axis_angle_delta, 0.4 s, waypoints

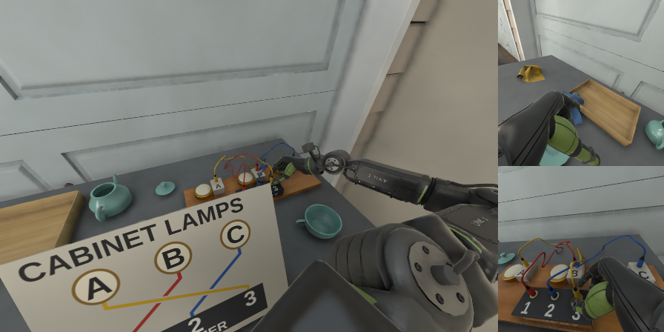R 385 -424 73, 31 62 -72, 89 -46 -1, 12, tips 14 28 124, 15 65 125, 7 44 70, -9 42 61, -22 40 55. L 478 398 225, 43 -55 -72, -77 -63 1, 64, tips 15 7 124, 15 -100 125, 6 -43 74, -10 -40 66, -21 -39 59. Base. Head -40 40. Camera 85 -55 523, 59 -49 -64, -64 -77 0

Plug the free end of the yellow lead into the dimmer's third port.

right position: 0.0 0.0 1.1; rotation: 0.14 -0.78 -0.62 0.1; gripper: 1.0; thumb: 0.0 0.1 0.0; index: 0.0 0.0 0.0; middle: -0.1 0.0 0.4; ring: -0.1 0.0 0.2; little: 0.0 0.0 0.2
left position: 0.0 0.0 0.0; rotation: 0.17 0.99 -0.05 0.1; gripper: 6.4; thumb: -0.1 0.0 0.0; index: 0.0 -0.1 0.0; middle: 0.0 0.0 0.0; ring: 0.0 0.0 0.0; little: 0.0 0.0 0.0
base: 0.0 0.0 0.0
